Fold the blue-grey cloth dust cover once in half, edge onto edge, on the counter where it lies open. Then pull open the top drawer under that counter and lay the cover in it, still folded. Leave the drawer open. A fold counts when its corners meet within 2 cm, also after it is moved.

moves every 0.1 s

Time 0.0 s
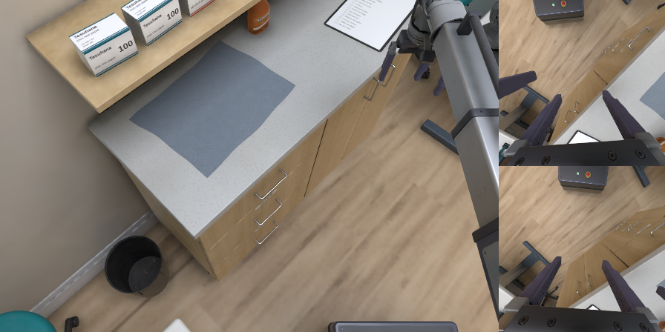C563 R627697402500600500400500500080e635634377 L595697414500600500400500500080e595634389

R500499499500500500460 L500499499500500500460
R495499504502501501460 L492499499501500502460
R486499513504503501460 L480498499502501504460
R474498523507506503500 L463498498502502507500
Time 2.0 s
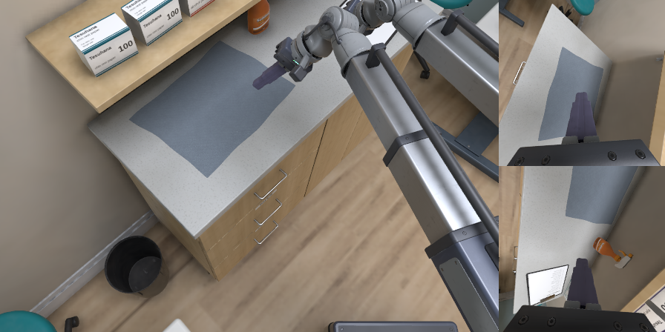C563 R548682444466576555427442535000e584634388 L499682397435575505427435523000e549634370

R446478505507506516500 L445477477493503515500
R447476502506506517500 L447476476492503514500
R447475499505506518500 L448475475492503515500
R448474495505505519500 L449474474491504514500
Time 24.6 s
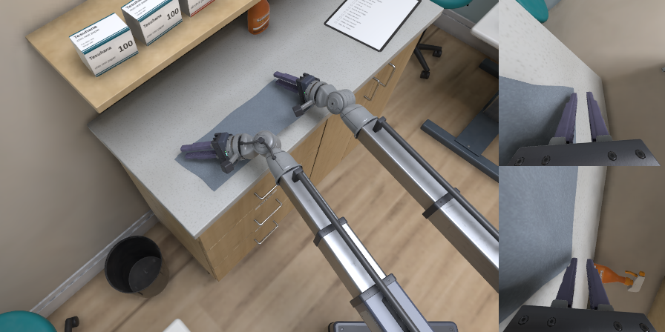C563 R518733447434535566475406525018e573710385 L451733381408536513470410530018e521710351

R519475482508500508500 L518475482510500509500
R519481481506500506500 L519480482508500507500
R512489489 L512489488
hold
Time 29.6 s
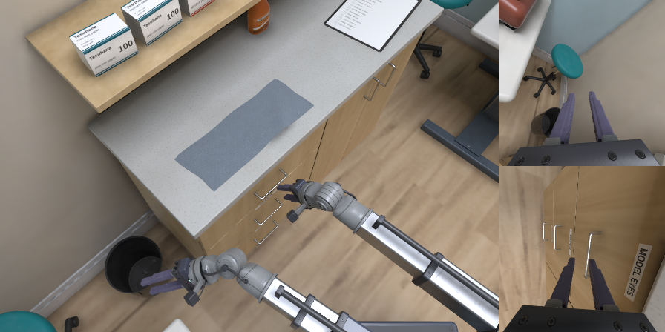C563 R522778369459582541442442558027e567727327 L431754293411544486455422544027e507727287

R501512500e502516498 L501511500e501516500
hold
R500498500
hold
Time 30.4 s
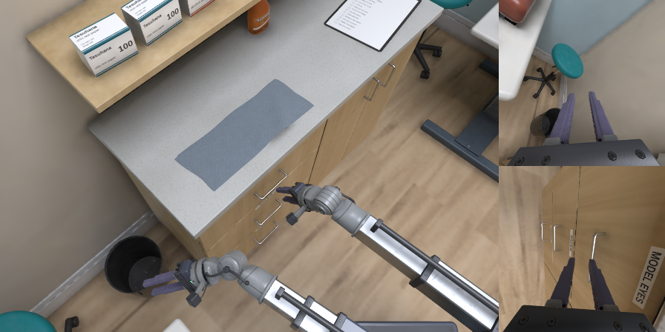C563 R521781370458581542443441557027e567731326 L431758293411543486456422544027e508731287

R488498513
R489500513499500499500
R491505510496500496500
R493509508494500494500
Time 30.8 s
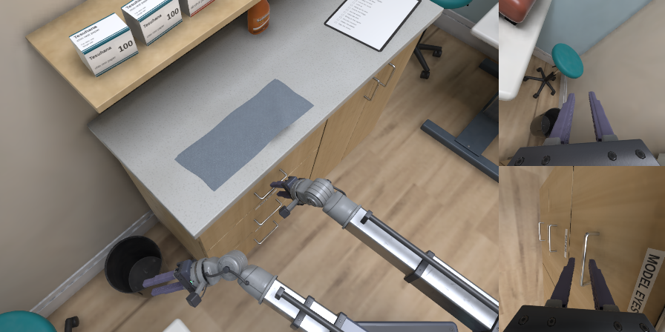C563 R517782374460583540442444558027e562731332 L431758293411543486456422544027e508731287

R496510504493500494500
R499507502494500495500
R501504500
R501501500499500498500
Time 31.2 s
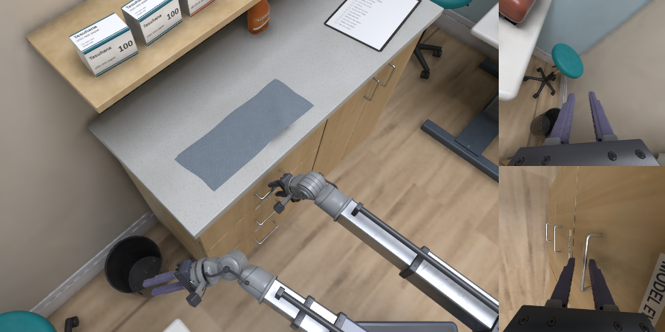C563 R516785375465587535439451562027e557731337 L431758293411543486456422544027e508731287

hold
R500499499500500500473
hold
R501498500
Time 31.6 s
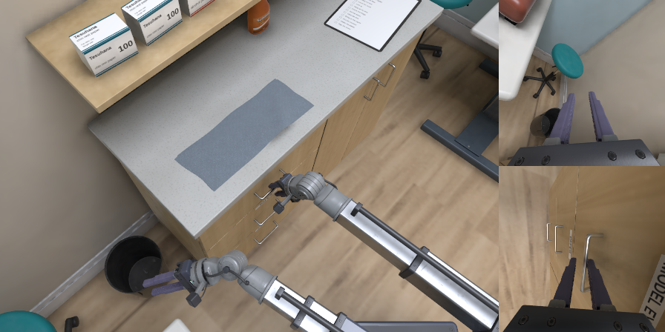C563 R516785375466587535439451562018e556731337 L431758293411543486456422544027e508731287

hold
hold
hold
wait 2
R510501490
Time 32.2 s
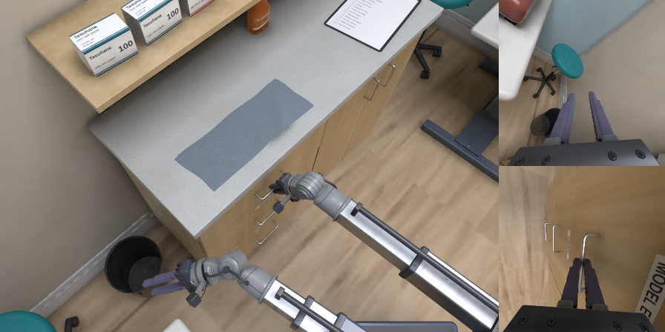C563 R515785375465587536439450561009e556731337 L431758293411543486456422544027e507731287

R519501482
R530501470
R537501464
R539501462
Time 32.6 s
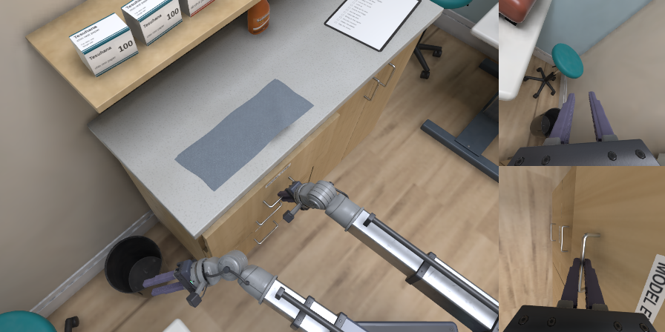C563 R524785367465587536439450561009e565731328 L431757293411543486456422544027e508731287

R539501462
R538501463
R538501463
R538501463
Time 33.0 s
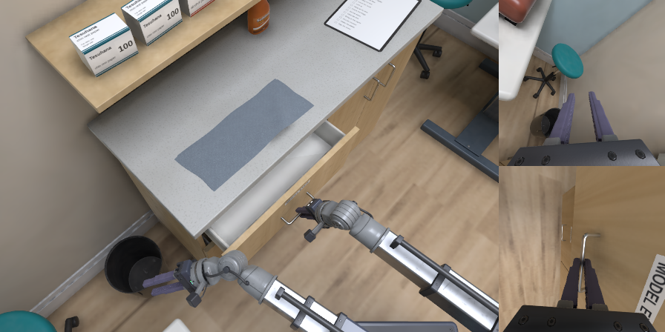C563 R537785353465587536439450561009e578731315 L431757293411543486456422544027e507731287

R539501462
R539501462
R539501463
R538501463
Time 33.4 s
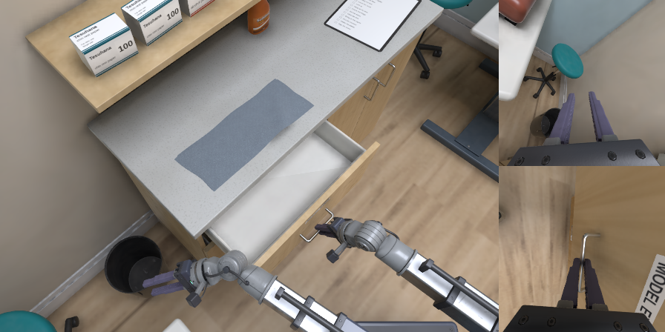C563 R551785339465587536439450561009e592731301 L431757293411543486456422544027e507731287

R537501464
R531501470
R524501478499500499518
R513501488
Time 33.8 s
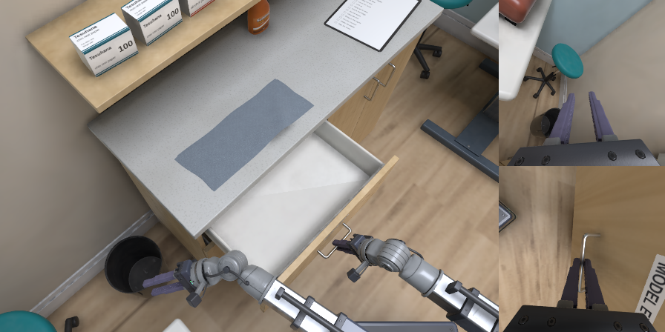C563 R562785328465587535439450561009e604731290 L431757293411543486456422544027e507731287

hold
R502500500
hold
hold
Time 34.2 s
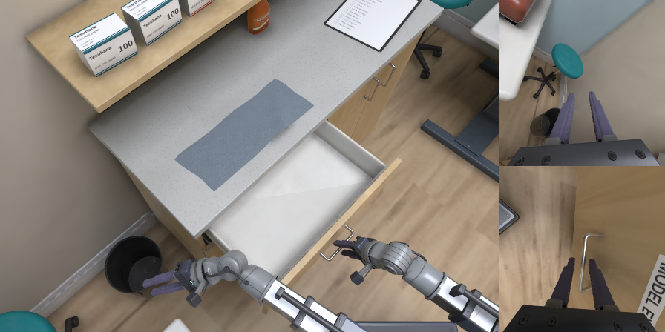C563 R564785327466587535438451562027e605731289 L431758293411543486456422544027e507731287

hold
R502499499
R503499498
R503499498
hold
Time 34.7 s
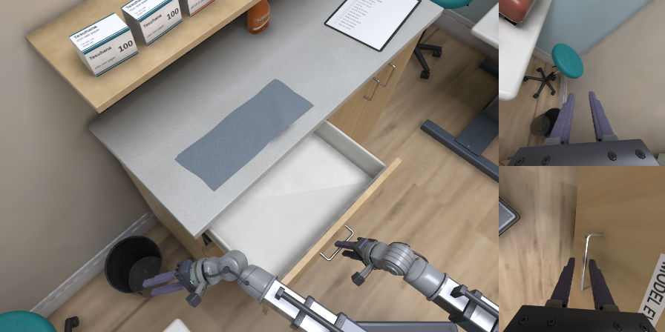C563 R565785326466587535438451562027e605731289 L431758293411543486456422544027e507731287

hold
R501499500
hold
R501497500 L501496500
R501491500e500492500 L501491500e500492500
R501482500e500484500 L501482500e500484500
R501474500e501477499 L501473500e501477500
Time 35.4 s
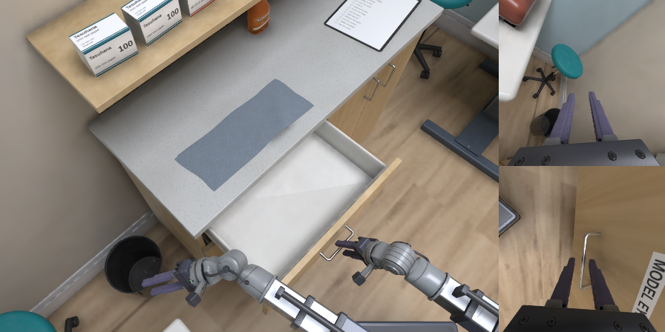C563 R565783326466587535438451562027e606728288 L431755293411543486456422544027e507728287

R501468500e503474497 L501467500e502474500
R501467500e503474497 L501467500e502474500
R501469500e502475498 L501469500e501475500
R500469500e501475499 L501470500e500475500
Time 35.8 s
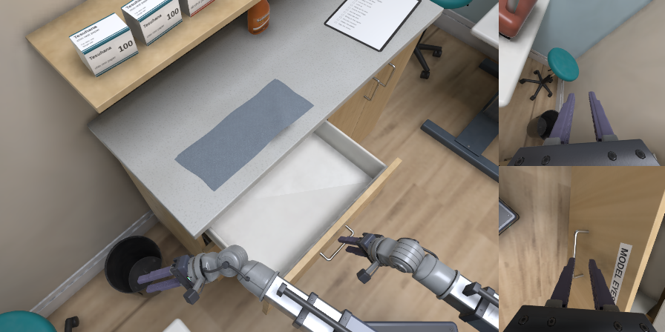C563 R565772326465586536439450561027e606718288 L431744293410541486457421544027e508718287

R500471500e500475500 L501472501e500475500
R501476500e497475503 L501477501e498475500
R501485500e498484503 L501486500e498484500
hold
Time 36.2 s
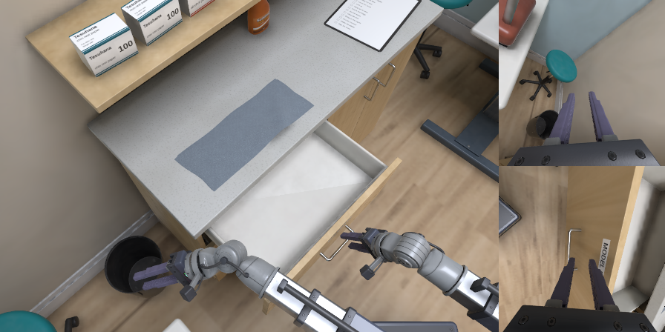C563 R565763326466587535438451562027e606709288 L431735293411543486456422544027e507709287

L501499500
hold
hold
R507494504503500503473 L505497513502502501473
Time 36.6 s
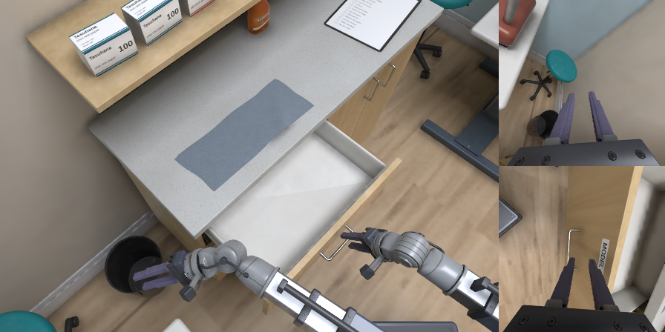C563 R565764326466587535438451562027e605709288 L431736293411543486456422544027e507709287

R513489508507501505500 L509496528505505502500
R520483514512503506500 L516494545507508503500
R522479518516505505500 L520493553509510503500
R524476521518508504500 L523493558509511503500
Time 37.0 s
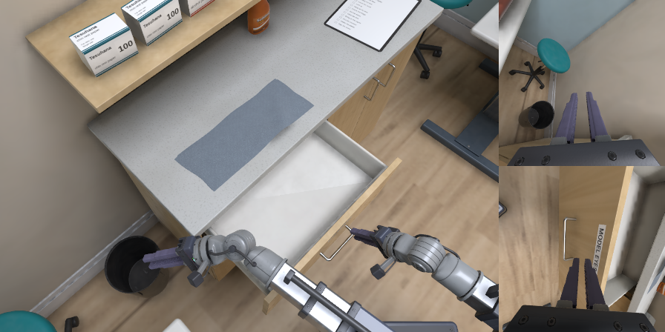C563 R570759330462579547444439556006e614709285 L435734307409540497462417541012e512709293

R525475523518510502500 L525494556509511502500
R526475524518513500500 L526495553509511501500
R527475525517514498500 L526495550508511501500
R528474526517515498500 L527495550508510500500
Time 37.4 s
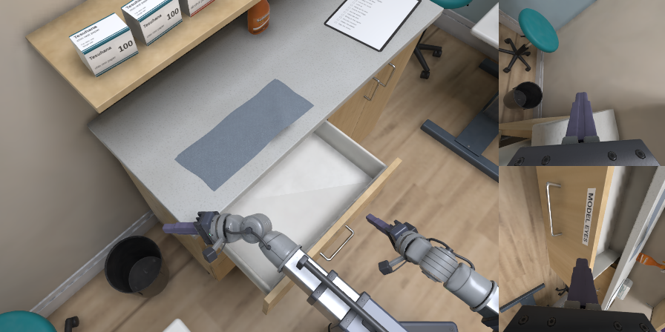C563 R580750339470565570452427548000e618709280 L444733327409538515469412536000e520709301

R528473528516514498500 L528495550508510500500
R523471535516514500500 L531496550508510499500
R515470542515512502500 L532497549508511498500
R498473549513508505500 L529498543506510498500
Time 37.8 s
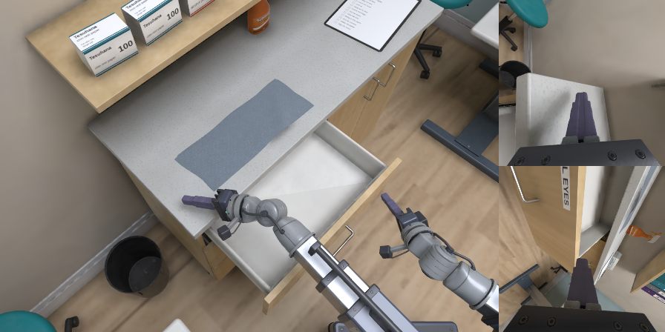C563 R588740352484549586460418540000e617709282 L456732346412536530473409530000e527709308

R483478553510503507500 L524499535505508498500
R470484553506498508500 L518500525503505498500
R464488551504494508500 L514501519502504498500
R460491548502492507500 L510500513501503498500
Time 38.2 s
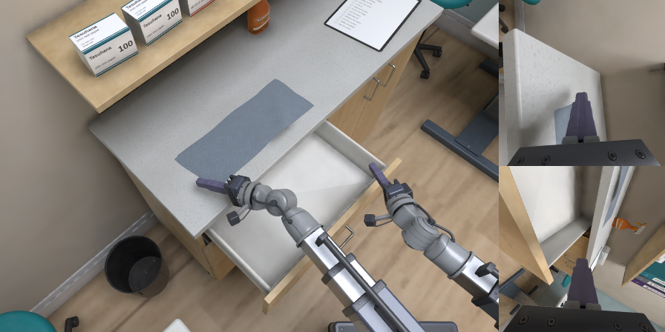C563 R579733372479539590468411532000e609709298 L463732358416537539473408528000e531709313

R459492547501491507500 L508500511501503499500
R459494547500490506500 L507500509501502499500
R459495547500490506500 L506500508500502499500
R459496546499489505500 L505501507
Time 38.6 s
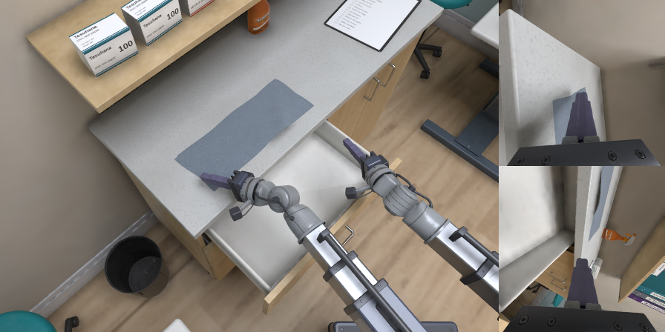C563 R563732390465536587472408527000e601709317 L466732361417537542472408528000e532709315

R459497546498488505500 L504501506500501499500
R461498545498488505500 L504501505500501499500
R464498543498489504500 L504500504500501499500
R468499539498490503500 L503500504500501499500
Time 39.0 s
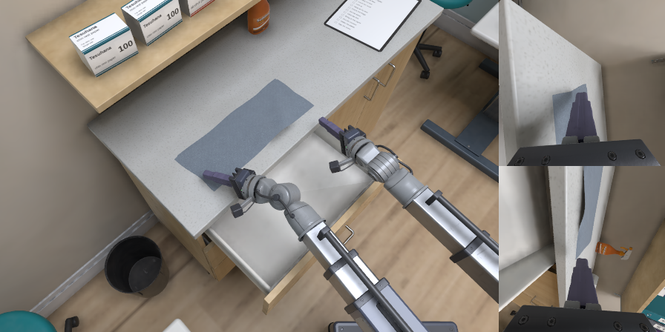C563 R547731407451536579474407526000e593709338 L467733364419539543471408528000e532709316

R471500538497490503500 L503501504500501499500
R471503539496489502500 L503501504499501499500
R472505540495489502500 L503502504499501499500
R477507535495491500500 L502502503499501499500
